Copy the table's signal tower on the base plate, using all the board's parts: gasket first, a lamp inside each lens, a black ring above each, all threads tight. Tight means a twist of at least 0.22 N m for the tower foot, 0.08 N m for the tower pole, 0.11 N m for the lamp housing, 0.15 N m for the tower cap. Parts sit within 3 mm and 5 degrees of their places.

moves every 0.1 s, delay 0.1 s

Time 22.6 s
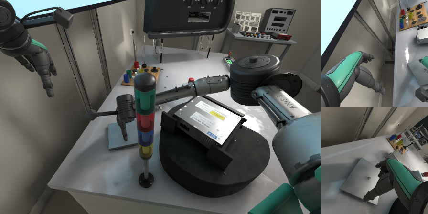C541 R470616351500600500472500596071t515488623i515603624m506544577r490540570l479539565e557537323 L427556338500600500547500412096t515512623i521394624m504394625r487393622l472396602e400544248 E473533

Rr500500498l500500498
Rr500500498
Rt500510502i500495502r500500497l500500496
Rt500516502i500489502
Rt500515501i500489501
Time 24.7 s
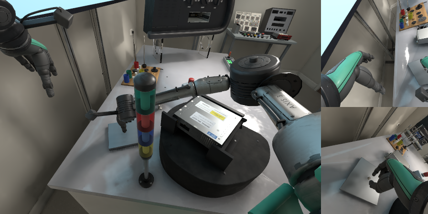C541 R470616351500600500472500596001t516535622i517557623m506544573r490541565l479539559e557537323 L427556338500600500547500412096t515512623i521394624m504394625r487393622l472396602e400544248 E473533

Rt499493502i498509503r500499501l500500501
Ri498513504
hold
hold
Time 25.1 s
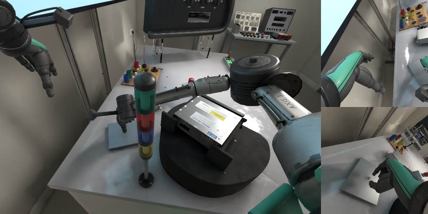C541 R470616351500600500472500596011t515528624i515565625m506544574r490540566l478539560e557537323 L427556338500600500547500412096t515512623i521394624m504394625r487393622l472396602e400544248 E473533

R499506503501500500500
R498513506503500501500
R498515505503500501500
R499512502
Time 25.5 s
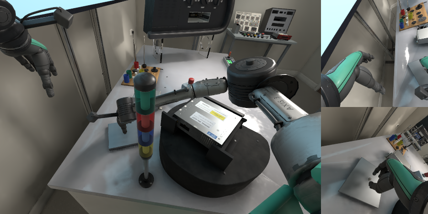C541 R469620353499600502472497596012t515528624i515566625m506544574r490540566l478539560e556540323 L427556338500600500547500412096t515512623i521394624m504394625r487393622l472396602e400544248 E473533

R499509500501500500500
R500508499
R500504500
hold
